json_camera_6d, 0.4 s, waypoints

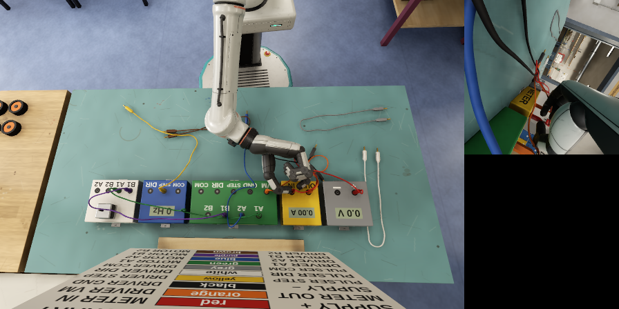R 183 108 684, 32 94 -6, 94 -32 8, 3, tips 23 49 155, 25 85 157, 9 62 105, -14 57 94, -31 56 85. Base. Camera 774, -5 -32 -95
{"arm": {"position": [0.183, 0.108, 0.684], "rotation": [-0.054, 0.080, 0.995, 0.945, -0.318, 0.077], "gripper": 0.003, "thumb": [0.023, 0.049, 0.155], "index": [0.025, 0.085, 0.157], "middle": [0.009, 0.062, 0.105], "ring": [-0.014, 0.057, 0.094], "little": [-0.031, 0.056, 0.085]}, "base": [0.000, 0.000, 0.000]}

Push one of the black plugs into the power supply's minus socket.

{"arm": {"position": [0.178, 0.110, 0.685], "rotation": [-0.050, 0.080, 0.996, 0.945, -0.319, 0.073], "gripper": 0.000, "thumb": [0.025, 0.053, 0.155], "index": [0.026, 0.080, 0.157], "middle": [0.008, 0.062, 0.105], "ring": [-0.014, 0.057, 0.093], "little": [-0.030, 0.056, 0.085]}, "base": [0.000, 0.000, 0.000]}
